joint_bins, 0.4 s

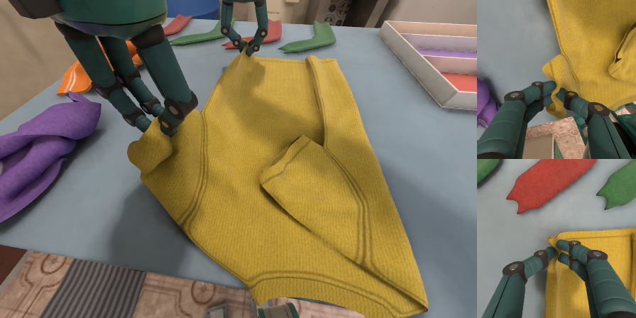R joints 95 29 -99 57 -87 67 -22, 612 -120 40, 17 -12 -98, -34 -94 6, 0, tips 0 -8 144, 12 8 146, -12 8 146. L joints 106 41 -100 117 -87 63 -35, 336 40 79, -2 -1 -100, -64 -77 2, 0, tips 0 7 144, 12 -8 146, -12 -8 145. Torso joints 484. Base. Head -11 54. Camera 180 -14 209, 57 -12 -81, -20 -98 0

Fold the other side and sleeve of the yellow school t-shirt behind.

131 141 128 145 127 127 132 1 128 128 128 128 127 127 128 128 128 143 111 135 124 141 130 174 0 128 127 128 128 129 128 128 129 128 128 128 128 128 128 128
